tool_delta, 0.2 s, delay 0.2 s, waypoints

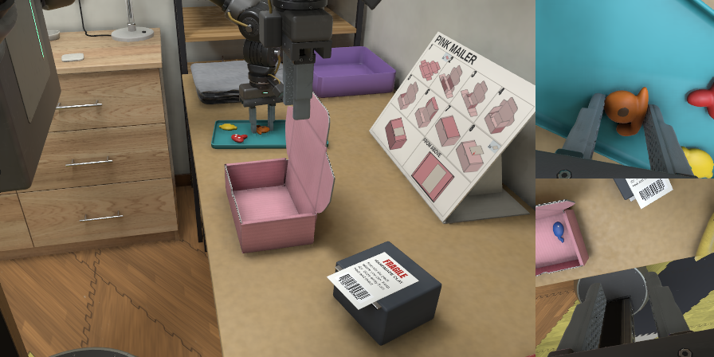R 37 244 587, 0 100 0, 22 0 -98, 38. L -15 570 1198, 0 100 0, -95 0 -33, 37. Base. Camera 585, 0 52 85, 100 0 0

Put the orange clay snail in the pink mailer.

R501500501 L506503455500500499498 B500500500
